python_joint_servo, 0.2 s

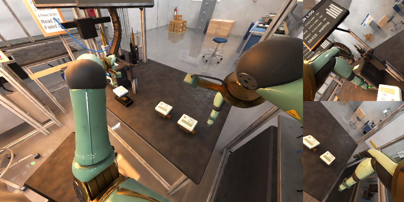R joints 146 -1 81 68 111 89 -113, 382 42 332, 0 0 -100, 100 0 0, 81, tips 13 -10 103, 18 89 104, 3 90 105. L joints 155 16 -59 90 -70 26 72, 408 553 277, 41 35 -84, -68 -50 -54, 81, tips 13 10 103, 18 -89 104, 3 -90 105. Torso joints 750. Camera 118 57 563, 54 46 -71, 64 -76 0
right.servo_j([2.544, -0.011, 1.417, 1.189, 1.932, 1.552, -1.970])
right.gripper.move(0.081)
right.move_thumb(0.013, -0.010, 0.103)
right.move_index(0.018, 0.089, 0.104)
right.move_middle(0.003, 0.090, 0.105)
left.servo_j([2.705, 0.278, -1.033, 1.567, -1.213, 0.454, 1.249])
left.gripper.move(0.081)
left.move_thumb(0.013, 0.010, 0.103)
left.move_index(0.018, -0.089, 0.104)
left.move_middle(0.003, -0.090, 0.105)
torso.move(0.750)

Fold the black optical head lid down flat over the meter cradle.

right.servo_j([2.547, -0.011, 1.418, 1.190, 1.934, 1.554, -1.969])
left.servo_j([2.644, 0.309, -0.989, 1.431, -1.384, 0.418, 1.422])
left.move_middle(0.003, -0.089, 0.105)
